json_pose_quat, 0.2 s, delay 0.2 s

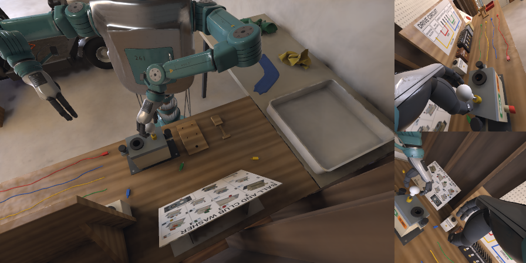R 420 -241 373, 17 12 -98, 80 56 21, 46, tips 15 16 124, 24 77 125, 7 78 126. L 415 -1 243, -1 0 -100, -86 51 1, 50, tips 15 -14 125, 24 -79 125, 6 -79 125. Base. Camera 816 161 863, -51 3 -86, 6 100 0
{"right": {"position": [0.420, -0.241, 0.373], "rotation": [0.049, 0.460, 0.882, 0.092], "gripper": 0.046, "thumb": [0.015, 0.016, 0.124], "index": [0.024, 0.077, 0.125], "middle": [0.007, 0.078, 0.126]}, "left": {"position": [0.415, -0.001, 0.243], "rotation": [0.004, 0.494, -0.870, -0.001], "gripper": 0.050, "thumb": [0.015, -0.014, 0.125], "index": [0.024, -0.079, 0.125], "middle": [0.006, -0.079, 0.125]}, "base": [0.000, 0.000, 0.000]}

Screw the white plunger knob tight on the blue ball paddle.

{"right": {"gripper": 0.047, "index": [0.024, 0.078, 0.125], "middle": [0.007, 0.078, 0.125]}, "left": {"position": [0.415, -0.002, 0.243], "rotation": [-0.001, 0.818, -0.576, 0.000]}}
